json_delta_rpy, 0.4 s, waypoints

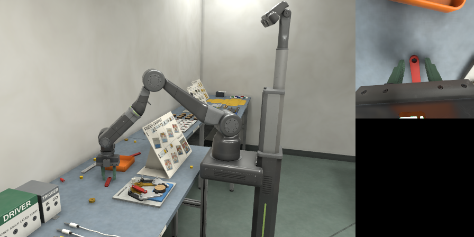R 618 240 13, 0 0 -100, -93 -36 0, 42. Base. Camera -121 1335 644, 31 -92 -24, -95 -32 0

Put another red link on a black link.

{"arm": {"position": {"x": 0.1, "y": 0.0, "z": -0.1}, "rotation": {"roll": 0.1, "pitch": -0.1, "yaw": 0.5}, "grip": 0.01}, "base": {"forward": -0.1, "left": 0.3, "turn_left": 0.0}}
